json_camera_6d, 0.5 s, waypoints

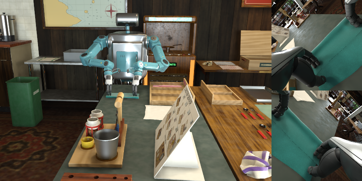R -202 16 1984, 0 93 37, -1 37 -93, 37, tips 15 21 124, 21 73 126, 4 73 126. L -5 21 1972, 0 93 37, 11 -37 92, 36, tips 15 -21 124, 21 -71 126, 4 -73 126. Base. Camera 601, 1 -96 -28
{"right": {"position": [-0.202, 0.016, 1.984], "rotation": [1.000, 0.004, -0.006, -0.007, 0.372, -0.928], "gripper": 0.037, "thumb": [0.015, 0.021, 0.124], "index": [0.021, 0.073, 0.126], "middle": [0.004, 0.073, 0.126]}, "left": {"position": [-0.005, 0.021, 1.972], "rotation": [-0.994, -0.040, 0.101, 0.109, -0.370, 0.923], "gripper": 0.036, "thumb": [0.015, -0.021, 0.124], "index": [0.021, -0.071, 0.126], "middle": [0.004, -0.073, 0.126]}, "base": [0.000, 0.000, 0.000]}

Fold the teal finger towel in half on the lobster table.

{"right": {"position": [-0.199, 0.009, 2.016], "rotation": [1.000, 0.005, -0.006, -0.008, 0.383, -0.924], "gripper": 0.035, "thumb": [0.015, 0.021, 0.124], "index": [0.021, 0.071, 0.125], "middle": [0.004, 0.071, 0.125]}, "left": {"position": [-0.002, 0.014, 2.003], "rotation": [-0.994, -0.039, 0.101, 0.108, -0.381, 0.918], "gripper": 0.035, "thumb": [0.015, -0.021, 0.124], "index": [0.021, -0.071, 0.125], "middle": [0.004, -0.071, 0.126]}, "base": [0.000, 0.000, 0.000]}
